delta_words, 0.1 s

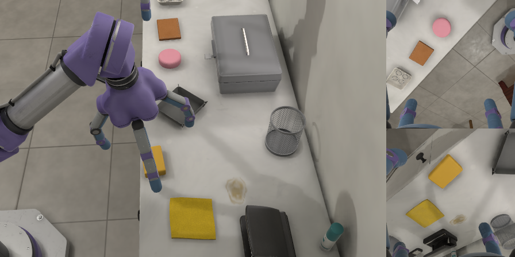R -101 721 529, 15 99 5, 97 -15 21, 166, tips 0 -94 179, 146 0 157, 0 92 179, -142 0 161. L -105 586 870, 0 100 0, -2 0 -100, 195, tips 0 110 179, 110 0 179, 0 -110 179, -110 0 179. Camera 1650, 0 80 60, 100 0 0

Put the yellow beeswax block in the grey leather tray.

R right 4 down 21 near 1 tipnear 2 tipleft 3 close 14t500506500i500500500m500489500r496500497 L left 8 down 11 away 25 tipaway 0
